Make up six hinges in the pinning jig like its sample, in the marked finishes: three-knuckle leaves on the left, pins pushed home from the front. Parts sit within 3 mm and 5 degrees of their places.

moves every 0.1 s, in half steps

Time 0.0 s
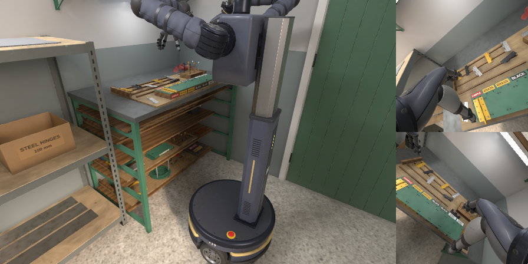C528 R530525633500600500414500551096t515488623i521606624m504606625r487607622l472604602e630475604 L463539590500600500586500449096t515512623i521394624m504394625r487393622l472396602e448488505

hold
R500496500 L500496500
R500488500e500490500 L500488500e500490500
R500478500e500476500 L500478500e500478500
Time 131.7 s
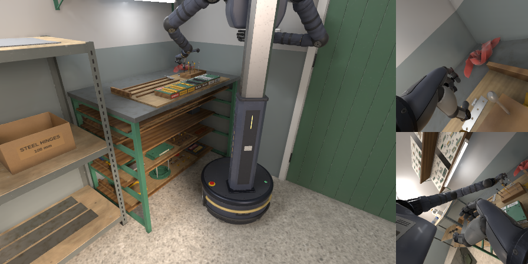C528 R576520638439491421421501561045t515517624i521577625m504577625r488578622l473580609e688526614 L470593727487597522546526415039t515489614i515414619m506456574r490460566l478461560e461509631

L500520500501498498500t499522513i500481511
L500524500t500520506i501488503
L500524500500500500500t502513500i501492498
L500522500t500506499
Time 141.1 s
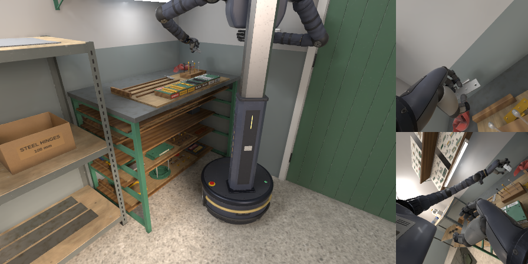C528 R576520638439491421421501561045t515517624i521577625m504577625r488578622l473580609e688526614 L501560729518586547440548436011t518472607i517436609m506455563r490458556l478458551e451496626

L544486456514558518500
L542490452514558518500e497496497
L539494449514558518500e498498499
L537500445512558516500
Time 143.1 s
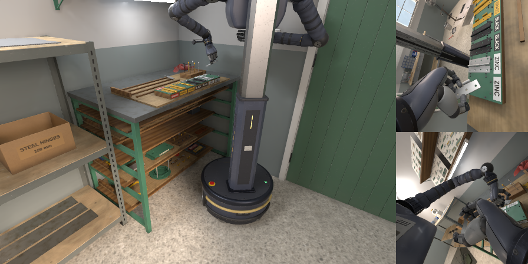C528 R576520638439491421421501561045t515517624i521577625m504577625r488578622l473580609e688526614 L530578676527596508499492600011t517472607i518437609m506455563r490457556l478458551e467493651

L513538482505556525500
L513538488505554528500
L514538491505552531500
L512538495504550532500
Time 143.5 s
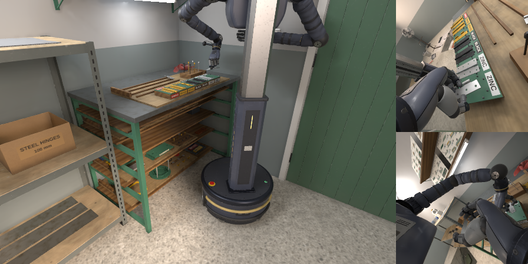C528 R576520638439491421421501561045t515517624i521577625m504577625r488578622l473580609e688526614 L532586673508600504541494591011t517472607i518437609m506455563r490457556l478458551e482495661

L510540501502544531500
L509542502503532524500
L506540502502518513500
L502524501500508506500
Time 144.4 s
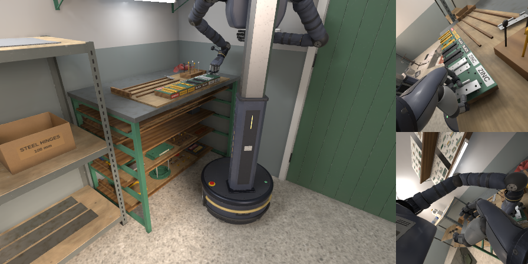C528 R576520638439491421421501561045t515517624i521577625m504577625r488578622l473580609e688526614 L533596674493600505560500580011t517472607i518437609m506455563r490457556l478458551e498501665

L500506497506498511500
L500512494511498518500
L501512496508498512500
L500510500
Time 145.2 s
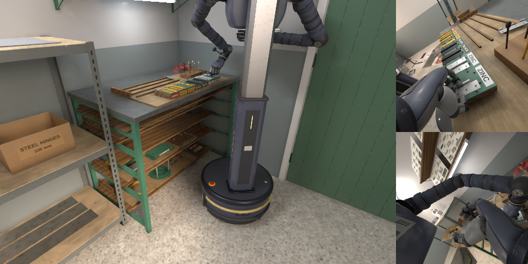C528 R576520638439491421421501561045t515517624i521577625m504577625r488578622l473580609e688526614 L533599674484598509559502581011t517472607i518437609m506455563r490457556l478458551e503503665

hold
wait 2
Lt500494497i501507496
L500498500t500498499i500503499
L500496500t500501500i500499500
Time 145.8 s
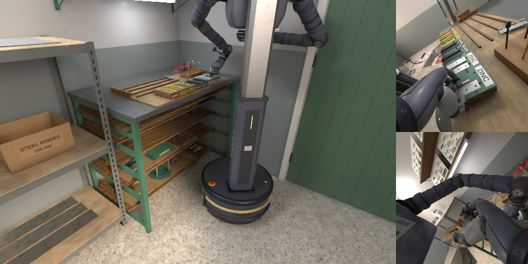C528 R576520638439491421421501561045t515517624i521577625m504577625r488578622l473580609e688526614 L533599674484598509559502581011t517472607i517436609m506455563r490457556l478458551e503503665

L500496500t500503500i500498500
L500494500t500504501i500496500
L500492500t499508500i499491500m500501503r500502502l500501502
L498480499t498510501i498488499m500501507r500501504l501502503
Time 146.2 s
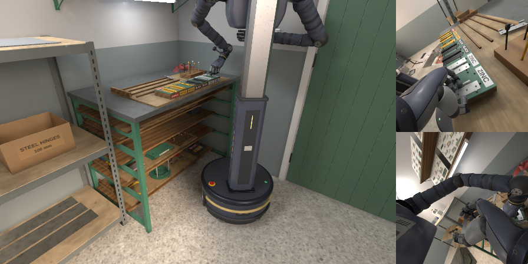C528 R576520638439491421421501561045t515517624i521577625m504577625r488578622l473580609e688526614 L533597674484598510559502581016t517475608i517433609m506455563r490457556l478458551e502503665

L494468500500496500500i499491499m500502507r500503505l501502505
L479460503503484500500t499504499m500500506r500501506l500501503
L458454506506468500500t501500498m500500505r500500504l500500502
L433448510507452501500r500499504l500500502e420458485
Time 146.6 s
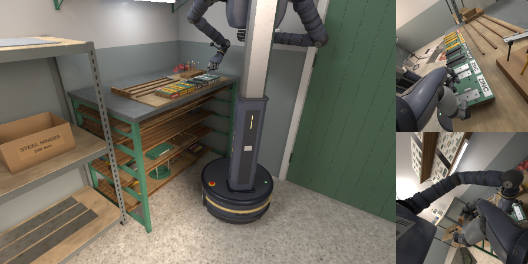C528 R576520638439491421421501561045t515517624i521577625m504577625r488578622l473580609e688526614 L528589675483598510548500588029t515483607i516423608m506457572r490460563l478460556e494497665

L413444514508440499500r500500502e405452475
L402446515510432501500r500500502l500500502
L399452512509430502500l500500502
L397462514507430504500r500500501
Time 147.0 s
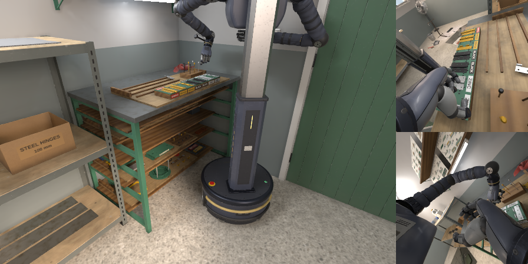C528 R576520638439491421421501561045t515517624i521577625m504577625r488578622l473580609e688526614 L510578678478597507507494600028t516483606i516423608m506457574r490459565l478461558e472487657

L396472515509432505500l501500501
L397482514512432505500
L397490514512432505500
L397502514512432505500
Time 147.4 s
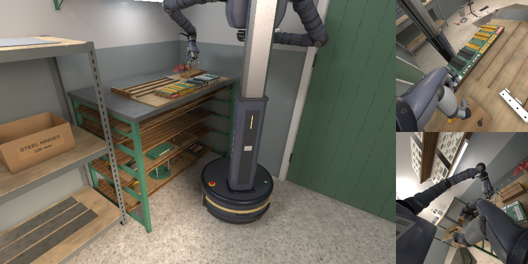C528 R576520638439491421421501561045t515517624i521577625m504577625r488578622l473580609e688526614 L484572681472596501450485585028t516483606i516423608m506457574r490459566l479461559e458483645

L399512512514432505500
L403520511516432503500
L407526512517432505500
L410532512519434503500
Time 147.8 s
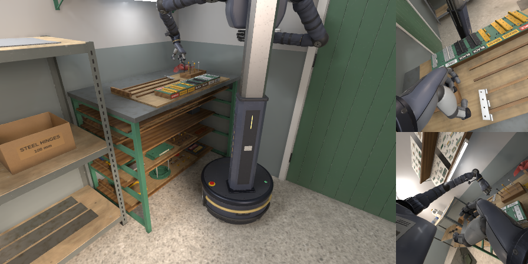C528 R576520638439491421421501561045t515517624i521577625m504577625r488578622l473580609e688526614 L462577683470595496415475546028t516483606i516423608m506457574r490459566l479461559e451484634

L413534511520434499500
L421536511520438499500
L432538507518446497500
L456542504513462498500
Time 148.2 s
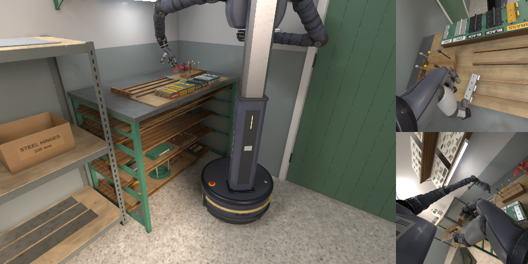C528 R576520638439491421421501561045t515517624i521577625m504577625r488578622l473580609e688526614 L446583685473596495404473503028t516483606i516423608m506457574r490459566l479461559e449488628

L476540503508478499500
L493526505506492500500
hold
L501500498
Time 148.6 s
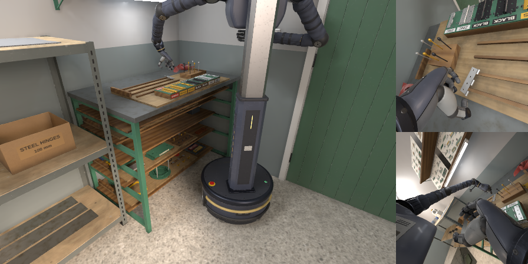C528 R576520638439491421421501561045t515517624i521577625m504577625r488578622l473580609e688526614 L441590686475597496404474487028t516483606i516423608m506457574r490459566l479461559e450492629

hold
hold
hold
L503504500t499507507i499492509
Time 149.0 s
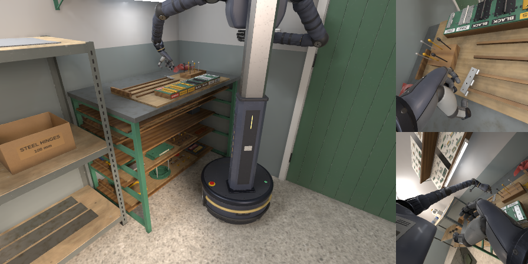C528 R576520638439491421421501561045t515517624i521577625m504577625r488578622l473580609e688526614 L441590686474597497404474487028t516483606i516423608m506457574r490459566l479461559e450492628

L503510500t500511515i499484518
L503516500t498521517i499477515
L500520500t497523509i500483506
L500524500t502517502i501489499
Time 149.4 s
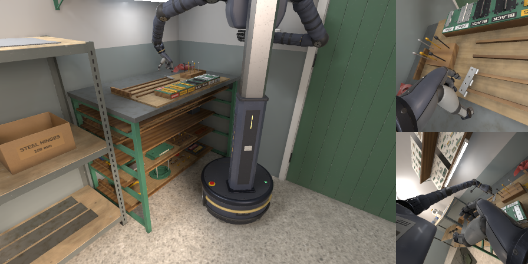C528 R576520638439491421421501561045t515517624i521577625m504577625r488578622l473580609e688526614 L441593686474597497404474488061t514503624i515399625m506457574r490459566l479461559e452494630

L500524500t501508499
L502522501t501504500i500496499
L502520501
L500514500
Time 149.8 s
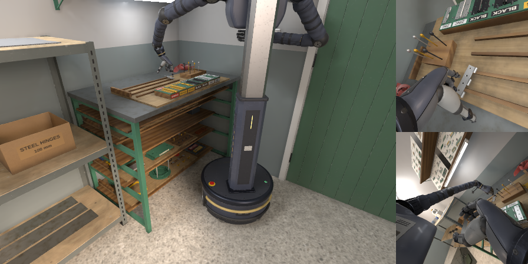C528 R576520638439491421421501561045t515517624i521577625m504577625r488578622l473580609e688526614 L441599686475597496404474488072t515513623i515395624m506457574r490459566l479461559e455498632

L498506499
L494502495
L489500491
L485498490
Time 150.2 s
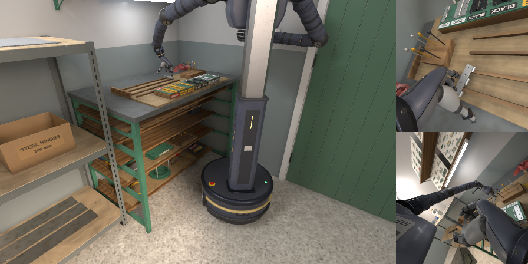C528 R576520638439491421421501561045t515517624i521577625m504577625r488578622l473580609e688526614 L441600685474597497404474487072t515513623i515394624m506457574r490459566l479461559e455499632

L485500490
L492500493
hold
L502494501
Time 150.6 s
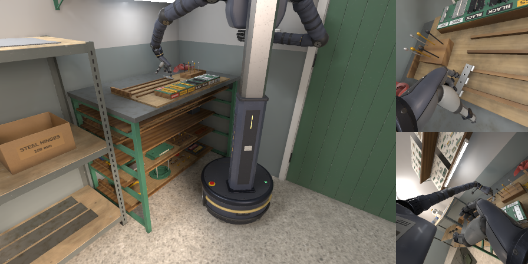C528 R576520638439491421421501561045t515517624i521577625m504577625r488578622l473580609e688526614 L438599684474597497404474487072t515513623i515394624m506457574r490459566l479461559e455499631

L504486501
L504470501e483470493
L502460501
L500472500
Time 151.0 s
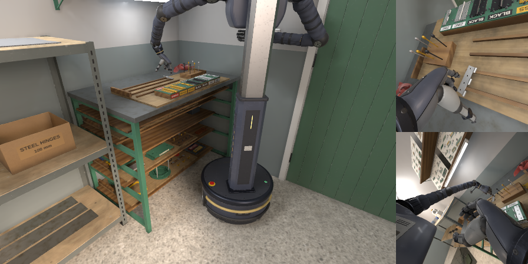C528 R576520638439491421421501561045t515517624i521577625m504577625r488578622l473580609e688526614 L439593684474597497404474487072t515513623i515394624m506457574r490459566l479461559e451493629

hold
hold
hold
hold
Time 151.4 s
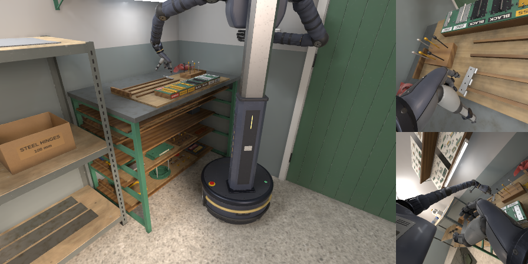C528 R576520638439491421421501561045t515517624i521577625m504577625r488578622l473580609e688526614 L439593684474597497404474488072t515513623i515394624m506457574r490459566l479461559e451493629

hold
hold
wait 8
L502494501501490493500t500491502i500513502
L503490503502476486500t500486502i500517500
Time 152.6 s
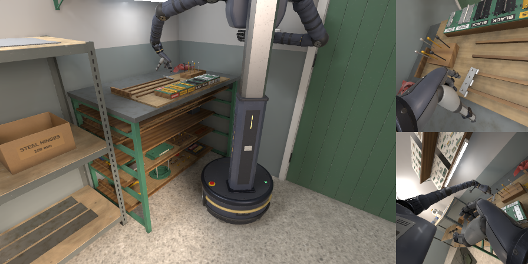C528 R576520638439491421421501561045t515517624i521577625m504577625r488578622l473580609e688526614 L439592684478597496404478482065t515509624i515401625m506457574r490459566l479461559e451493628

L503492503502462480500t500486501i500516497
L506500502501456477500i500512488
L509510502501454477500t500495500i501512484
L513518503502454480500
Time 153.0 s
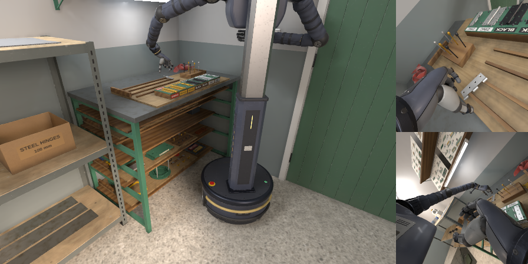C528 R576520638439491421421501561045t515517624i521577625m504577625r488578622l473580609e688526614 L442593685497600492413493451042t515496626i516421611m506457574r490459566l479461559e451496626

L516524503502462483500t500500497i501503493
L516522500502472489500t500496493i500501498
L510514501501486493500t501490486
L503504500501496498500t501489484
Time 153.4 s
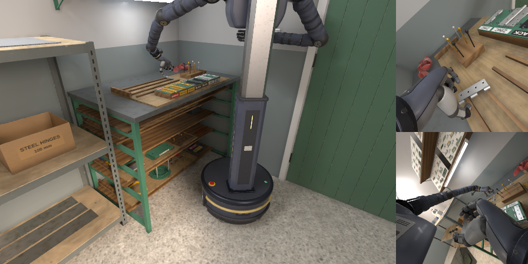C528 R576520638439491421421501561045t515517624i521577625m504577625r488578622l473580609e688526614 L445597685506600493423500436033t516488616i516423607m506457574r490459566l479461559e451500624

Lt500491494i500503500
Lt499492504i501509498m500500498r500500498l500500499
Lt500501500i500499500m500500501r500501500l500500501
Lt499500497i500501499m499500500l500501500
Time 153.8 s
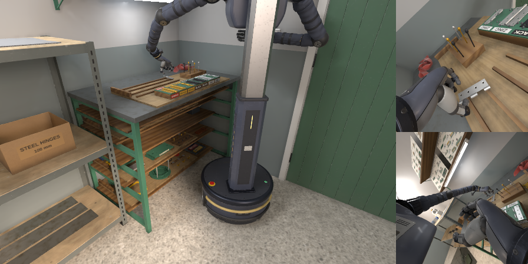C528 R576520638439491421421501561045t515517624i521577625m504577625r488578622l473580609e688526614 L445597685505600493423500436025t516482613i517427607m506457574r490460565l479461559e451499623

L504506495t500503492i499497501m500500501r500500501l500500501
L509518489t500500495
L512524486i500499501
L513526485i500501500
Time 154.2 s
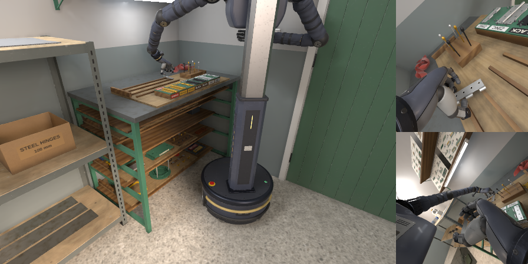C528 R576520638439491421421501561045t515517624i521577625m504577625r488578622l473580609e688526614 L447600683505600493423500436026t516482607i516426608m506457574r490460566l478461560e451501622

L511526488t500498500i500499500
L505524494i500499500
L501520498i500499500
L500514500
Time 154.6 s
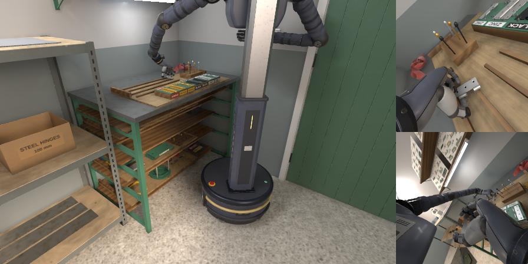C528 R576520638439491421421501561045t515517624i521577625m504577625r488578622l473580609e688526614 L448606681505600493423500436025t516481607i516425607m506457574r490460566l478461560e454504623

L500506500
L500502500
hold
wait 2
Lt501496500i501505500
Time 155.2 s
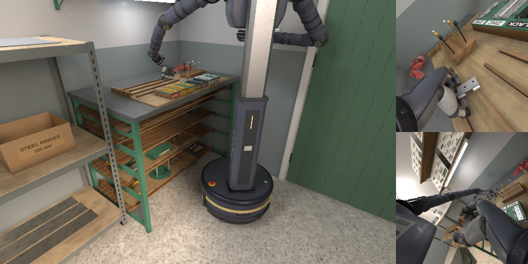C528 R576520638439491421421501561045t515517624i521577625m504577625r488578622l473580609e688526614 L448606682505600493423500436025t516481607i516425607m506457574r490460566l478461560e454505623

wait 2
Li500505500
Li500505500
Lt500502500i499500500
Lt500499499i500501499m500500499r500500499l500500499
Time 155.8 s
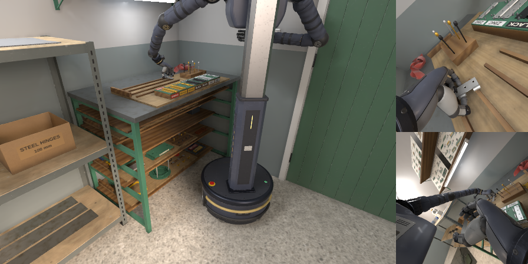C528 R576520638439491421421501561045t515517624i521577625m504577625r488578622l473580609e688526614 L448606682505600493423500436020t517478607i517431608m506457574r490460566l478461560e454505623

Lt500496499i500502499m500500497r500500497l501500497
Lt500497499
Lt500496499i500504499m500500497r500500497
L500500500m500500497r500500497l500500498
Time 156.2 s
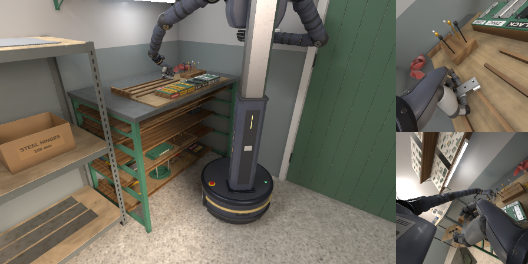C528 R576520638439491421421501561045t515517624i521577625m504577625r488578622l473580609e688526614 L448606682505600493423500436018t517476606i517432607m506457570r490460562l479461557e454505623

Li501505499m500500497l500500498
Lm500500497r500500497l500500498
Lm500500497l500499498
hold
